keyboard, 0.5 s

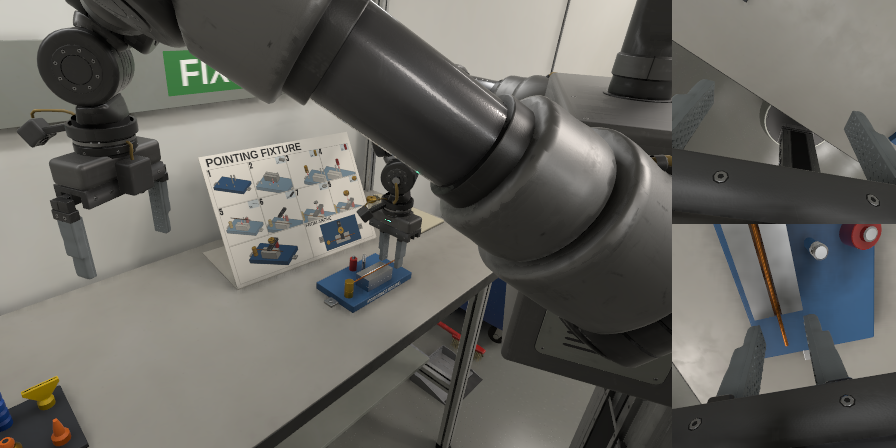R 148 517 845, 0 100 0, -69 0 73, 34. L -247 273 461, 0 100 0, 38 0 93, 110. Base. Camera 575, 2 46 89, 100 -4 0

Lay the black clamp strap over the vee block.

R> d17 r33 w58 q23
